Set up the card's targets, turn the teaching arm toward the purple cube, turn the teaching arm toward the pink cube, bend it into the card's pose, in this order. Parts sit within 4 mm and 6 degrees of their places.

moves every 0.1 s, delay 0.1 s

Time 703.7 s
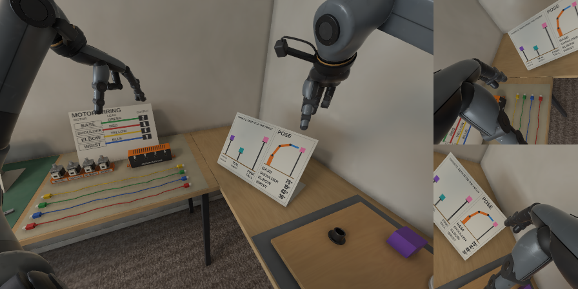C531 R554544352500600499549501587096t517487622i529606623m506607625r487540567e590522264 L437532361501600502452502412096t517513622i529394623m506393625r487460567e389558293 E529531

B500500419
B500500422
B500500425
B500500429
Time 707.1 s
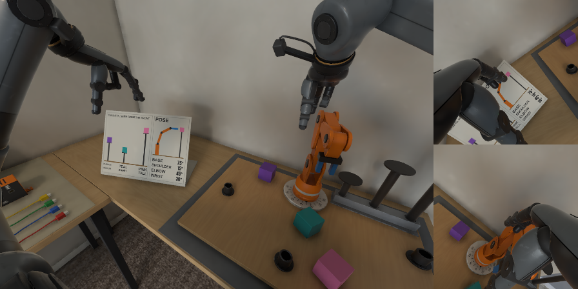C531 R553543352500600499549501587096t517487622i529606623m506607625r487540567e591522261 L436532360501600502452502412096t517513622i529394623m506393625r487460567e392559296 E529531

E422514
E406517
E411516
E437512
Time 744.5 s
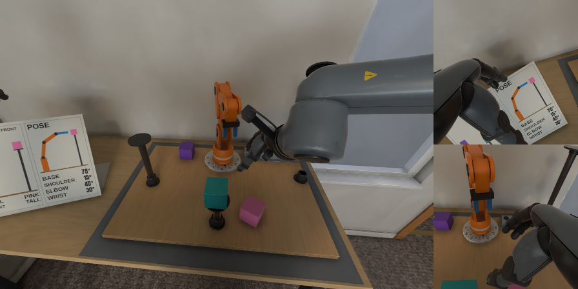C536 R518573336455586523547502588067t517506624i527589625m506589625r487540566e604505261 L363538342516599506526502403096t517513622i529394623m506393625r487460567e373539239 E501536

R528499519505516506500i500495500m500495500e505503496
R527499521506515506500i500495500m500495500e504504499
R527500524506515507500t500502500e502504501
R528501527507515507500t500502500
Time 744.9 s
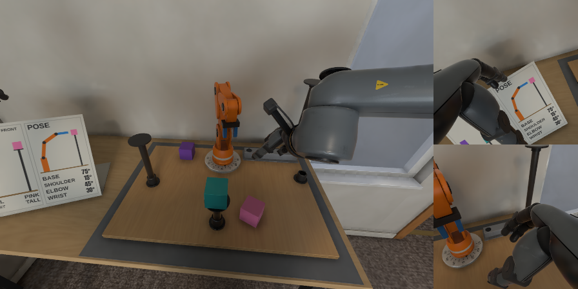C536 R530573345454579540567502574059t517507624i527583625m506583625r487540567e607507259 L363538342516599506526502404096t517513622i529394623m506393625r487460567e373540239 E501536

R528503527508515506500t500502500
R528505527508515506500t500502500
R528507526509515506500t500503500
R530509525509515505500t500500499i500499500m500499500
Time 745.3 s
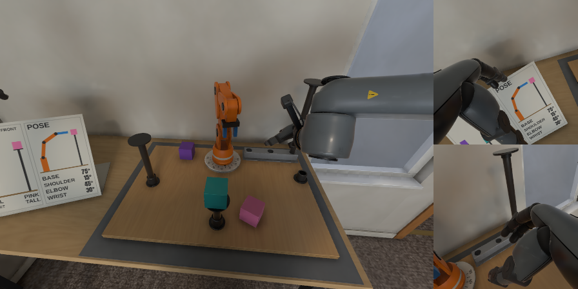C536 R543573359457569558582502557055t517510624i527581625m506581625r487540567e607509262 L363538342516599506526502404096t517513622i529394623m506393625r487460567e373539239 E501536

R532510525510515504500t500504500i500497500m500497500r500500499
R533511525510515504500t500501500i500501500m500501500r500499500e493504517
R533512525510515504500i500501500m500501500r500500501
R534513525510515503500r500500501
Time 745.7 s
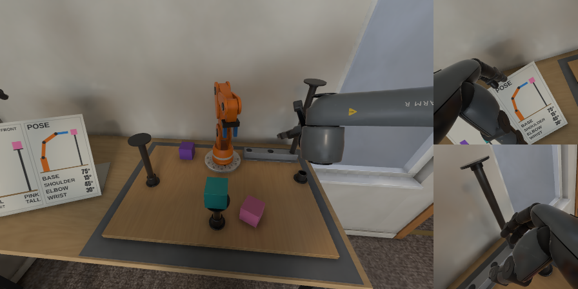C536 R557577371468557576592502538051t517512624i527579625m506580625r487540566e606511268 L363538342516599506526502404096t517513622i529394623m506393625r487460567e373539239 E501536

R534514523510514502500
R532513521509513502500
R528511518508512501500
R524508516507511501500
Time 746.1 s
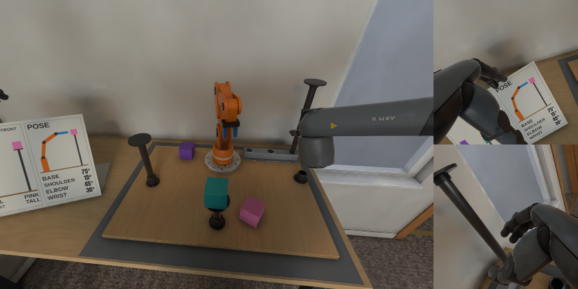C536 R573582383483543588598502518052t517512624i527581625m506581625r487540567e603516276 L363538342516599506526502404096t517513622i529394623m506393625r487460567e373539238 E501536

R518506512506509500500
R513505508504506500500
R507502504502503500500
R502500501
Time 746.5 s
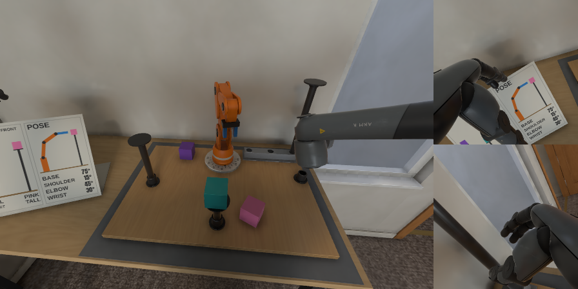C536 R582584389494535593600502505052t517512624i527581625m506581625r487540567e600520282 L363538342516599506526502404096t517513622i529394623m506393625r487460567e373539238 E501536

hold
R500500500
R500500502
R499502510e493500507
R499503519e488503513
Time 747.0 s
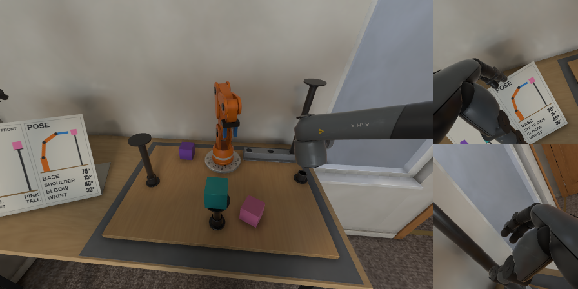C536 R583584390495535594600502505052t517512624i527581625m506581625r487540567e600521283 L363538342516599506526502404096t517513622i529394623m506393625r487460567e373539239 E501536

R499505523
R499507522
R500506518
R500503513t500503500i500497500m500496500
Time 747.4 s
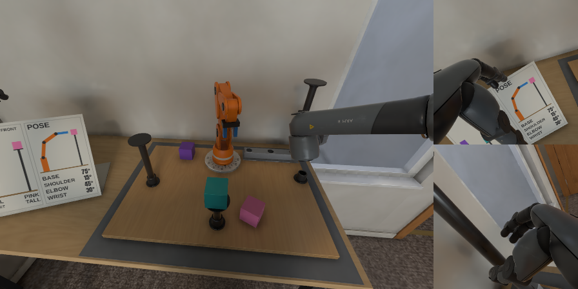C536 R582586399495535594600502505052t517512624i527581625m506581625r487540567e595523289 L363538342516599506526502404096t517513622i529394623m506393625r487460567e373539238 E501536

R500501508t500509500i499491500m500491500
R499501503t500512500i499488500m500488500
R499500501t500511500i499488500m500488500
R500499501t500511500i499489500m500489500
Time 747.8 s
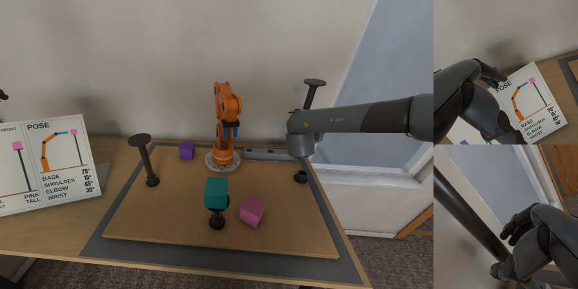C536 R582588403495535594600502505037t517519624i526573625m506573625r487540567e593525291 L363538342516599506526502404096t517513622i529394623m506393625r487460567e373539238 E501536

R500499502t500509500i499494500m500495500
Rt500504500i500495500m500496500
R500499500t500504499i500496499m500497499r500500499
R500497500t501510496i499493497m500494497r500500497
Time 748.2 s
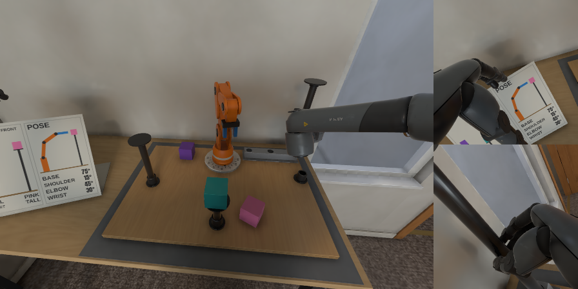C536 R582587403495535594600502505021t517527625i525565625m506564625r487540567e592525292 L363538342516599506526502404096t517513622i529394623m506393625r487460567e373539238 E501536

R499493501t501515495i499492497m500493497
R499487501t501514496i499494498r500500497
R500481499t502517495i499492498m500493497r500500497
R500477498t502517495m500492497r500500497
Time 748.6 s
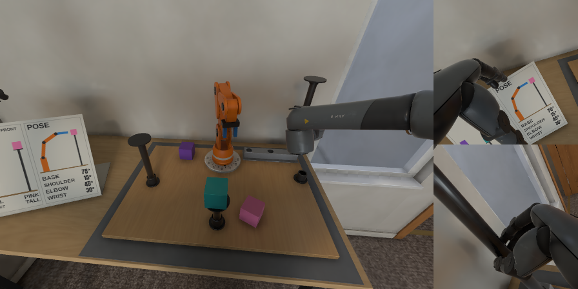C536 R581584404495535594600502504019t517528623i525563624m506563624r487540564e593524291 L363538342516599506526502404096t517513622i529394623m506393625r487460567e373539238 E501536

R501479499t502518495i499490497m500491497r500500497
R501483500r500500497
R500491500
Rr500501497
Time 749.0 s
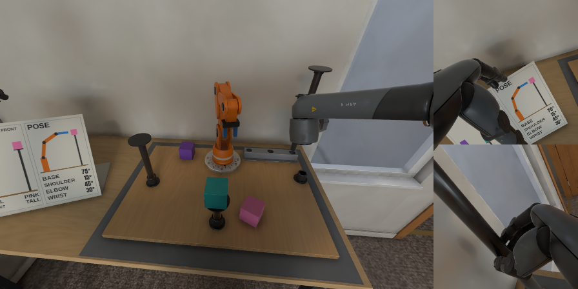C536 R582576403495535594600502504018t517528623i525563625m506563625r487540560e594520288 L363538342516599506526502403096t517513622i529394623m506393625r487460567e373539239 E501536

hold
hold
R501496486501503500500t503518495r500501499
R500493471502505501500e506489488
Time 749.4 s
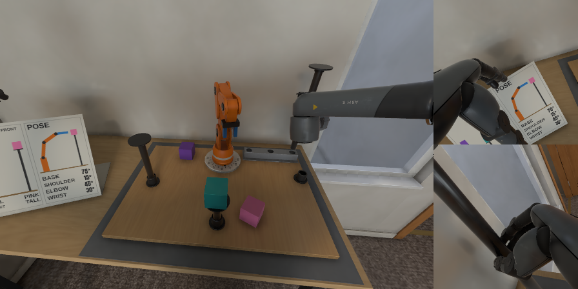C536 R582575403496535594600502504018t517528623i525563625m506562625r487541557e595520287 L363538342516599506526502404096t517513622i529394623m506393625r487460567e373539238 E501536

R497494464501506501500
R495497463500507501500
R495497463498505501500
R497496464496503501500
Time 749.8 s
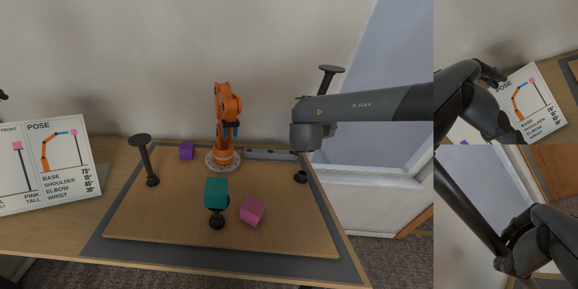C536 R581573387504534594600503495018t517528623i525563625m506562625r487542557e598516282 L363538342516599506526502403096t517513622i529394623m506393625r487460567e373539239 E501536

R500496467496503501500
R501499472496502501500
R501508481497501501500
R500516489
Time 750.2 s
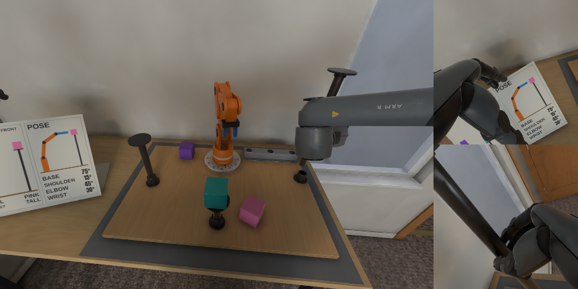C536 R581572374506539592600504492018t517528623i525563625m506562625r487542557e603514274 L363538342516599506526502403096t517513622i529394623m506393625r487460567e373539239 E501536

R500517496499500500500
R500512499
R500506499t502517495i499491497m500493497r500501500
hold
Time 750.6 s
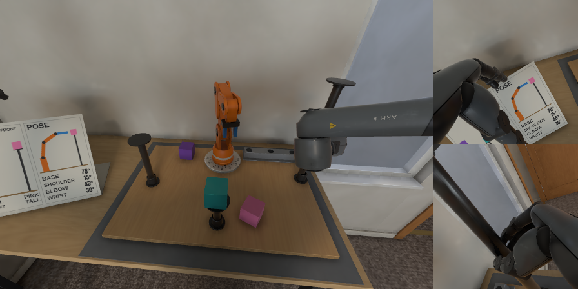C536 R581579372506540591600505492018t517528623i525563625m506562625r487542557e604515275 L363538342516599506526502403096t517513622i529394623m506393625r487460567e373539238 E501536

hold
hold
hold
R502500501
R503500501500500499500
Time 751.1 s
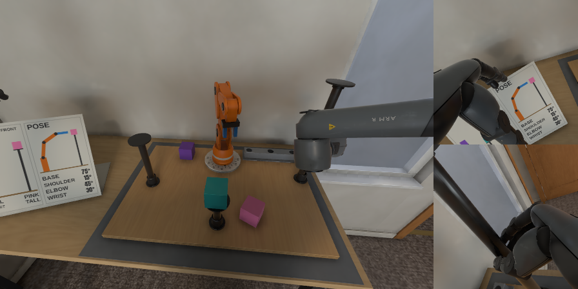C536 R581579372506540591600505492018t517528623i525563625m506562625r486543557e603515275 L363538342516599506526502404096t517513622i529394623m506393625r487460567e373539238 E501536

R502502500500500498500
R501504500e496498504
R501506500
R500505500
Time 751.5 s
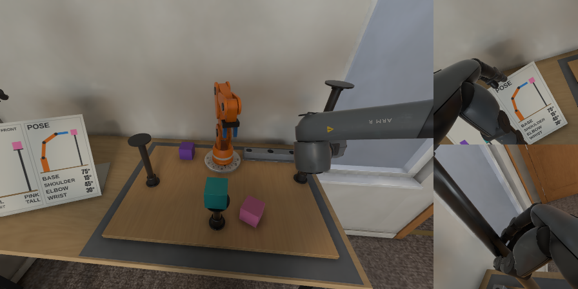C536 R582580372507540591600503492018t517528623i525563625m506562625r486543557e603516276 L363538342516599506526502404096t517513622i529394623m506393625r487460567e373540238 E501536

R500506500
R500505500
R501505500
R501505500
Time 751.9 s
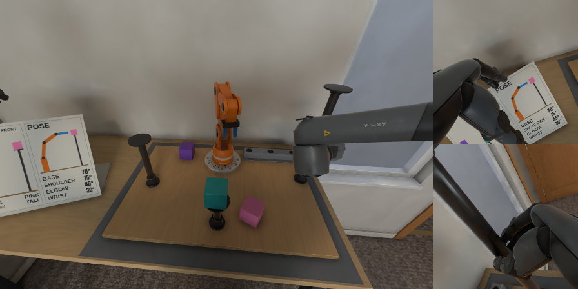C536 R582583372507540591600503492018t517528623i525563625m506562625r486543557e602516277 L363538342516599506526502404096t517513622i529394623m506393625r487460567e373540238 E501536

R500506499
R499506499
R500505500
R501505500
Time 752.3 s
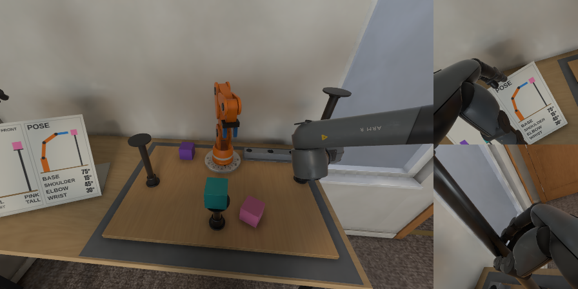C536 R582585372507540591600503492018t517528623i525563625m506562625r486543557e602517278 L363538342516599506526502404096t517513622i529394623m506393625r487460567e373540238 E501536

R500506500
R500506500
R500506501
R500506501t502518495m500492497
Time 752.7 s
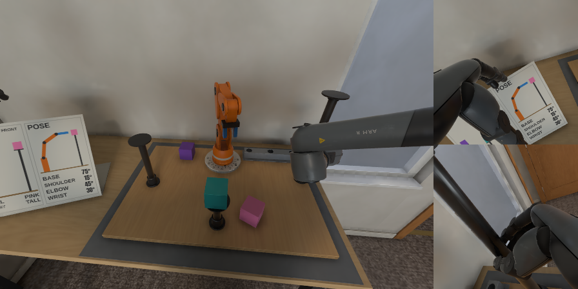C536 R582588373507540591600503492018t517528623i525563624m506562624r486543557e601518280 L363538342516599506526502404096t517513622i529394623m506393625r487460567e373540239 E501536

R501500500
hold
hold
hold
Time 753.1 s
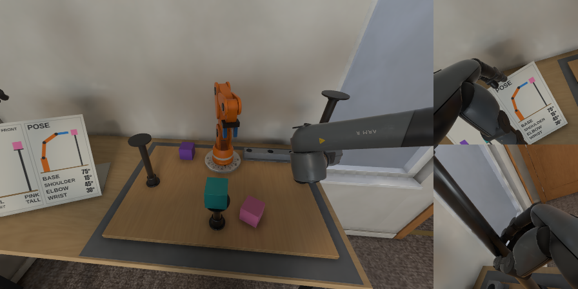C536 R582587372507540591600503492018t517528624i525563624m506562624r486543557e601518280 L363538342516599506526502403096t517513622i529394623m506393625r487460567e373540239 E501536

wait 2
Rt501514496i499493498m500494497
R500500501t500505499i500498499m500498499
R500500501499499500500t500499500i500501500m500501500
R500500499t500499500i500501500m500501500
R500498488t500499500i500502500m500502500
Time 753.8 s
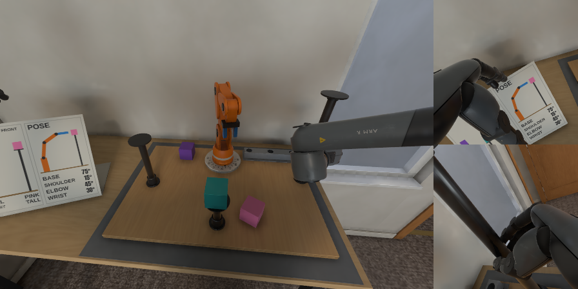C536 R582587372506541591600503492021t517526624i525564624m506563625r486543557e602518280 L363538342516599506526502404096t517513622i529394623m506393625r487460567e373540239 E501536

R498496477i500501500m500501500
R496494470500499500500t500497500i500503500m500503500
R494494469499497500500t500498500i500503500m500504500r500498504
R491494476497494500500t500493500i501508500m500509500r500498506
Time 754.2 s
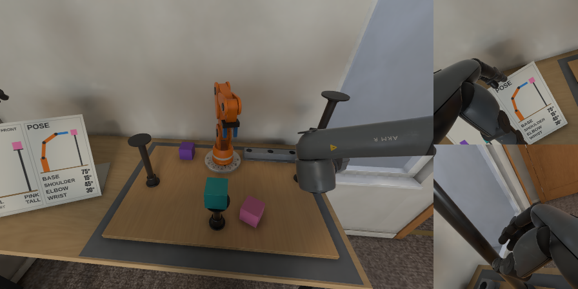C536 R580586362504541591600503494025t517524624i525566625m506566625r486543557e605517274 L363538342516599506526502403096t517513622i529394623m506393625r487460567e373540238 E501536

R488494485496491500500t500499500i500503500m500503500r500498507
R485495492494488500500t500494500i501507500m500506500r500499505
R482495497492486499500t500498500i500502500m500502500r500500504
R480495499492485499500t500493500i501507500m500508500
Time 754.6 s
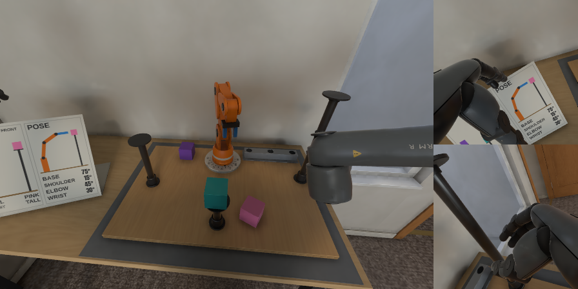C536 R574584356491548587600502509036t517520624i526573625m506572625r487540565e610516265 L363538342516599506526502403096t517513622i529394623m506393625r487460567e373540238 E501536

R480496500492485499500t500498500i500502500m500502500
R478499499492484498500t500493500i501506500m500506500
R475501498492484497500t500498500i500502500m500502500
R475504497491485497500t500493500i501507500m500507500
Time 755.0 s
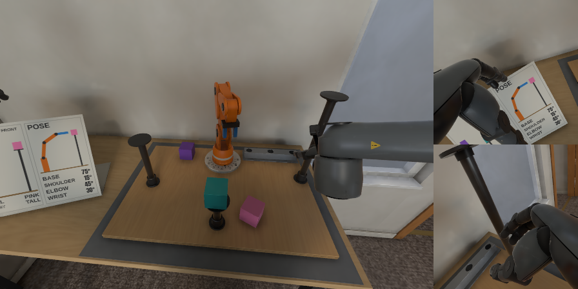C536 R563583355473559576595502532048t517514624i526578625m506578625r487541566e613516260 L363538342516599506526502403096t517513622i529394623m506393625r487460567e373540239 E501536

R474506497491485496500t500489500i501511500m500511500
R474509495491484496500t500484500i501515500m500515500
R473512493491485496500t500488500i501512500m500512500
R472515490492486495500e490492512
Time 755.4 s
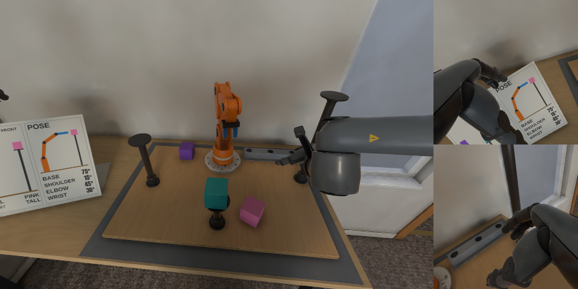C536 R551588351462571560585502552074t517501624i528592625m506592625r487541566e612515260 L363538342516599506526502404096t517513622i529394623m506393625r487460567e373540238 E501536

R471517487492486493500e487490515
R471518484491486492500e486492516
R473519482491486492500e486493516
R475519481492487492500e485493516
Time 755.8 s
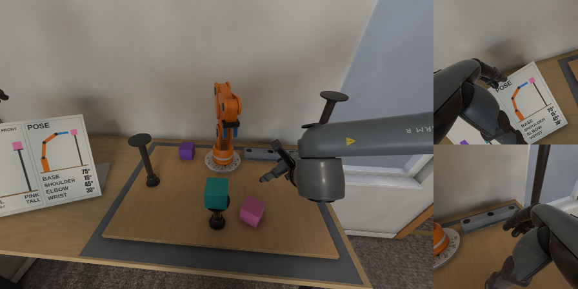C536 R538596344460582541573501569082t517497624i528596625m506596625r487541566e607511266 L363538342516599506526502404096t517513622i529394623m506393625r487460567e373540238 E501536

R477518480492488492500e483494516
R480517481493490493500e484495515
R484514483494491494500e484495513
R487511485496493494500e487496511
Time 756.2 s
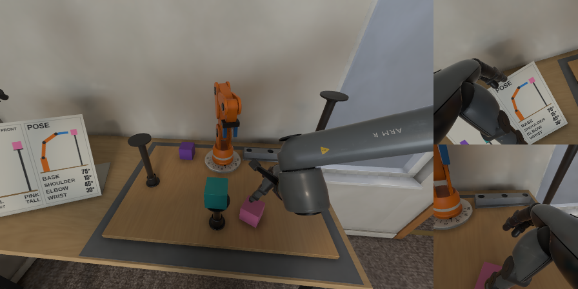C536 R529604335463589527561501579082t517497624i528596625m506596625r487541566e599509274 L363538342516599506526502404096t517513622i529394623m506393625r487460567e373539238 E501536

R490508488497495496500e490498509
R495505493498497498500
hold
R500500499
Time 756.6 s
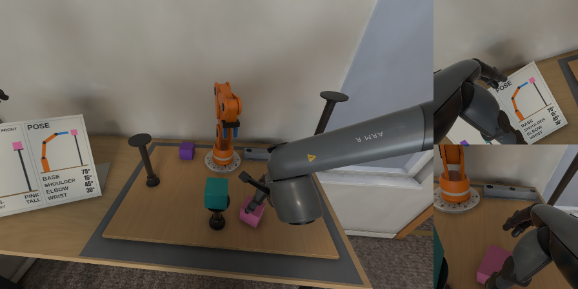C536 R525608330467592520555502584082t517497624i528596625m506596625r487541566e595507277 L363538342516599506526502404096t517513622i529394623m506393625r487460567e373540238 E501536

hold
R500501500
R500509500
R500517500
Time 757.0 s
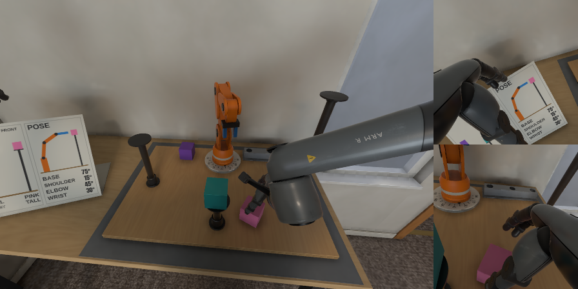C536 R525608330467592520555502584082t517497624i528596625m506596625r487541566e595508278 L363538342516599506526502404096t517513622i529394623m506393625r487460567e373540239 E501536

R499521501
R499522500
R499519499
R500514499t500502500i500497500m500497500
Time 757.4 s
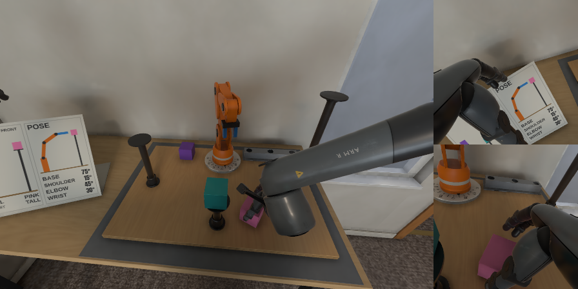C536 R525618330467592519555502584082t517497624i528596625m506596625r487541566e592512284 L363538342516599506526502404096t517513622i529394623m506393625r487460567e373540238 E501536

R500508499t500507500i499492500m500492500
R500504500t500511500i499488500m500488500
Rt500510500i499489500m500488500
R500501500t500510500i500495500m500495500
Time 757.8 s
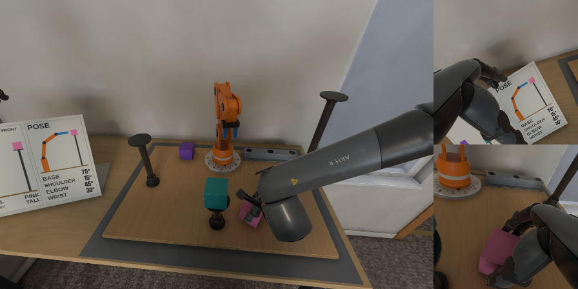C536 R524621330467592520555502584064t517505624i527586625m506586625r487541566e590514287 L363538342516599506526502404096t517513622i529394623m506393625r487460567e373540238 E501536

Rt500508500i500495500m500495500
R501501500t500497500i500499500m500499500
Rt500500499i500498500m500497500
R501499500t500505500i500496500m500496499r500500497
R500493501t500510500i500495500m500495499
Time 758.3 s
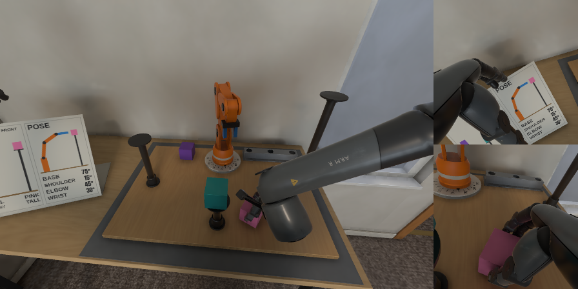C536 R525621330467592520555502584057t517508624i527582625m506582625r487541566e590514287 L363538342516599506526502404096t517513622i529394623m506393625r487460567e373540239 E501536

R499487501r500500497
R500482500t501511499i500494499m500493499r500500497
R501481500e504488487
R500488500r500500497
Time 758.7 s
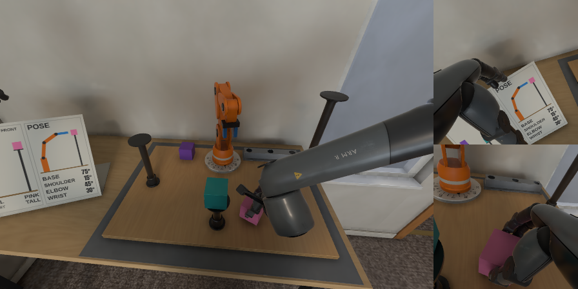C536 R525616330467592520555502584054t517510624i527580625m506580625r487541563e592512284 L363538342516599506526502403096t517513622i529394623m506393625r487460567e373540238 E501536

Rm500494499r500500497
R500500500
Rr500501497
hold
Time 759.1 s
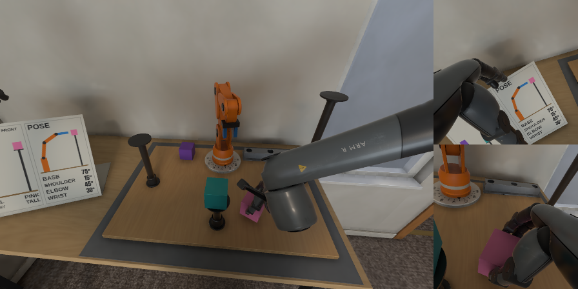C536 R525613330467592520555502584054t517510624i527580624m506580625r487541559e593510282 L363538342516599506526502404096t517513622i529394623m506393625r487460567e373540238 E501536

hold
R500500500r500501499e498498504 Le499500499
Re496495507 L500501500e498500499
R500501500e495494510 Le497499498
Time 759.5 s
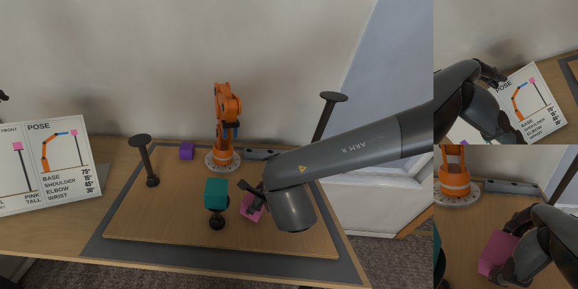C536 R525614330467592520555502584054t517510624i527580624m506580625r487542557e592510282 L363539342516599506526502404096t517513622i529394623m506393625r487460567e373540238 E501536

Re495494511 Le497499498
Re494493512 Le497497498
Re494492512 Le498496497
Re494493512 Le498495497
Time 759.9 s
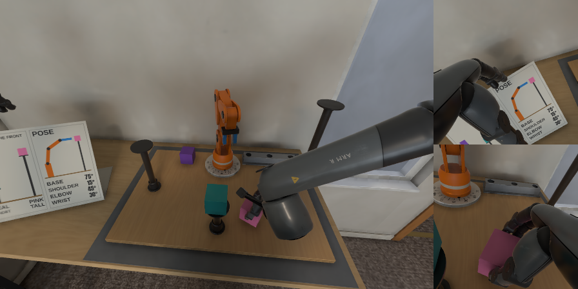C536 R525621330467592520555502584054t517510624i527580624m506580625r486543556e590514287 L363546342516599506526502404096t517513622i529394623m506393625r487460567e372546238 E501536

Re494494512 Le498494496
Re494494512 Le499493496
R500499500e494494510 L500500500e499494496
Re495495508 Le499494497
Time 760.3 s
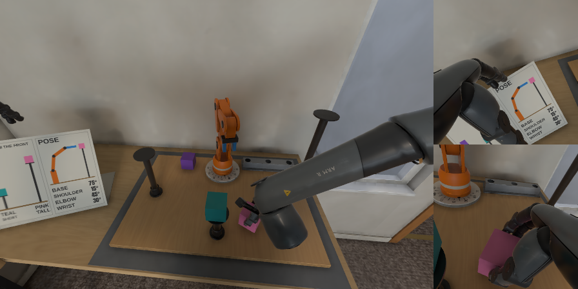C536 R525630330467592520555502584054t517510624i527580624m506580625r486543556e587519292 L363554342516599506526502404096t517513622i529394623m506393625r487460567e371552236 E501536

Re497496506 Le500495497
Re498497505 L500499500e500496498
R501499500 Le500497499
hold
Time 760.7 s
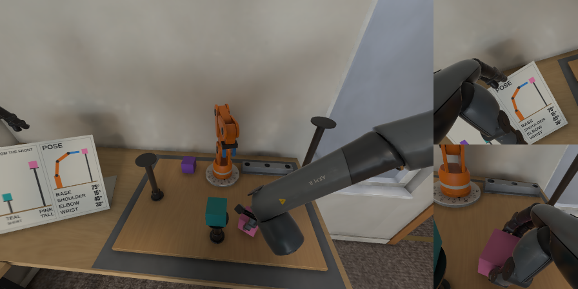C536 R525635330467592520555502584054t517510624i527580624m506580625r486543556e586523295 L363560342516599506526502404096t517513622i529394623m506393625r487460567e371556235 E501536

hold
hold
R501497500
R507488504499503499500
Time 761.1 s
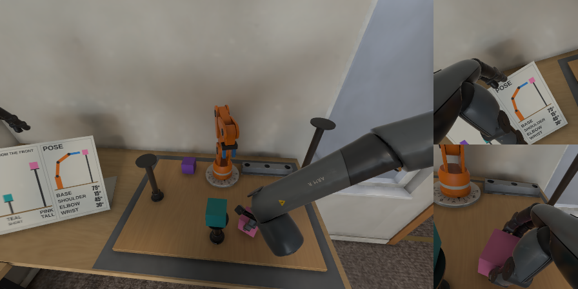C536 R525636330467592520555502584054t517510624i527580624m506580625r486543556e586524295 L363560342516599506526502403096t517513622i529394623m506393625r487460567e371556235 E501536

R514478509499507498500
R521469513499510498500
R525463515498511498500
R526458517498512498500
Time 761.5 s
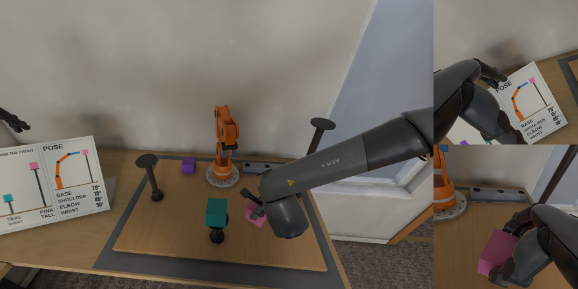C536 R532625335472594522564501577054t517510624i527580624m506580625r486543556e590518290 L363560342516599506526502403096t517513622i529394623m506393625r487460567e371556235 E501536

R524456518498512498500
R522457519498513498500e510484477
R521458519498513498500e506486482
R521457519498513498500
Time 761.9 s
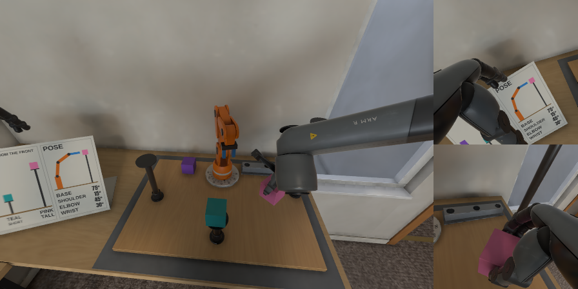C536 R543607343479595524578502563054t517510624i527580624m506580625r486543556e596510278 L363560342516599506526502403096t517513622i529394623m506393625r487460567e371556235 E501536

R521456519498513498500
R520456519499514499500
R517456520500514500500
R513457519500513500500
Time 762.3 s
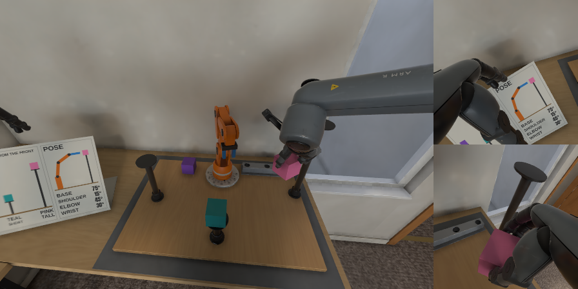C536 R552588352485596525589502546054t517510624i527580624m506580625r486543556e599506272 L363561342516599506526502403096t517513622i529394623m506393625r487460567e371556235 E501536

R511459518500513499500
R510463515501512499500e488490501
R509466513501511500500
R511469512501511500500
